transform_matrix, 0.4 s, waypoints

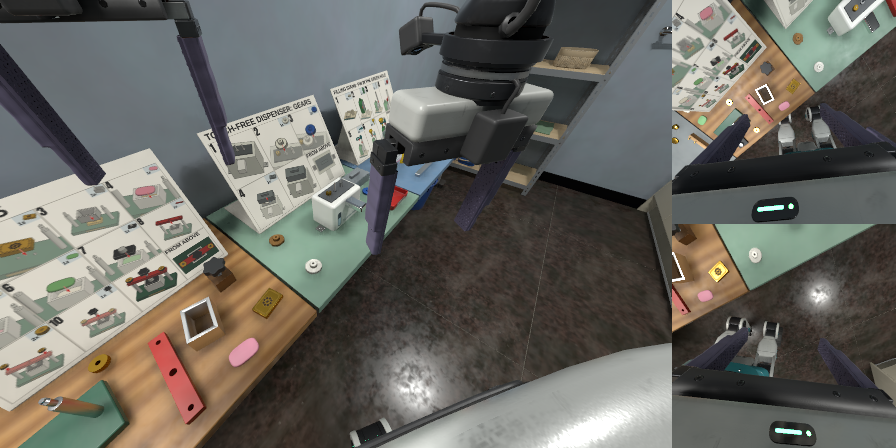R 315 -198 1060, 0 0 -100, 0 -100 0, 128. L 431 92 1149, 0 0 -100, 0 -100 0, 128. Base. Camera 148 -25 1277, 68 -22 -70, -30 -95 0
right matrix: 1.000 -0.001 -0.001 0.315 -0.001 -1.000 0.000 -0.198 -0.001 0.000 -1.000 1.060; gripper: 0.128
left matrix: 1.000 0.002 0.001 0.431 0.002 -1.000 -0.003 0.092 0.001 0.003 -1.000 1.149; gripper: 0.128
base: 0.000 0.000 0.000

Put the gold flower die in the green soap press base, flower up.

right matrix: 1.000 -0.001 0.001 0.315 -0.001 -1.000 0.002 -0.198 0.001 -0.002 -1.000 1.060
left matrix: 1.000 0.001 0.001 0.431 0.001 -1.000 -0.001 0.092 0.001 0.001 -1.000 1.149
base: 0.000 0.000 0.186
